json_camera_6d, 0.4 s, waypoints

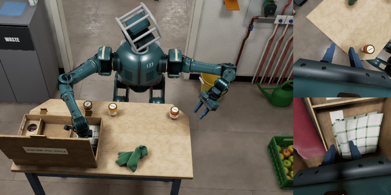R -332 238 1820, -4 51 86, -4 -86 51, 40. L 278 87 1788, -49 74 46, -48 -67 56, 40. Base. Camera 1586, 3 -66 -75
{"right": {"position": [-0.332, 0.238, 1.820], "rotation": [-0.999, 0.014, -0.052, -0.039, -0.857, 0.514], "gripper": 0.040}, "left": {"position": [0.278, 0.087, 1.788], "rotation": [-0.724, -0.056, -0.688, -0.484, -0.670, 0.563], "gripper": 0.040}, "base": [0.000, 0.000, 0.000]}

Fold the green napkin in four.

{"right": {"position": [-0.322, 0.185, 1.757], "rotation": [-0.981, 0.116, -0.154, -0.183, -0.808, 0.560], "gripper": 0.040}, "left": {"position": [0.278, 0.087, 1.788], "rotation": [-0.724, -0.056, -0.688, -0.483, -0.670, 0.563], "gripper": 0.040}, "base": [0.000, 0.000, 0.000]}
